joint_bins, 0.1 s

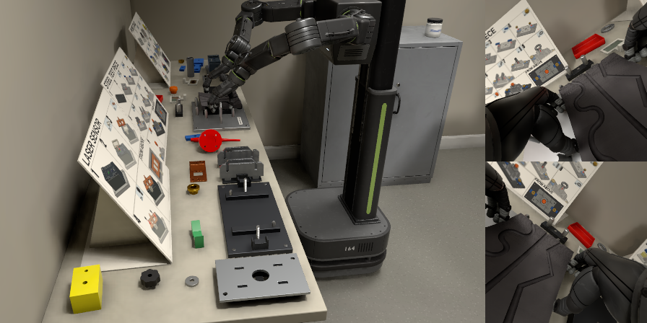R joints 86 23 -105 98 45 -66 93, 554 -9 44, 0 9 -100, 100 -1 0, 54, tips 9 7 104, 14 74 105, 3 74 105, -10 75 102, -23 75 92. L joints 99 42 -122 109 44 -52 99, 548 147 41, 1 -13 -99, -99 -11 0, 55, tips 8 -6 104, 14 -74 106, 3 -74 105, -10 -75 102, -23 -75 92. Torso joints 689. Base. Camera 672 1728 644, -11 -88 -47, -99 13 0

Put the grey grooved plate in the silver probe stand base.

128 127 128 128 128 127 128 177 128 128 128 128 128 128 128 128 128 128 128 128 128 128 128 128 129 128 127 129 130 125 178 128 128 128 128 128 128 128 128 128 128 128 128 128 128 128 128 128 128 128
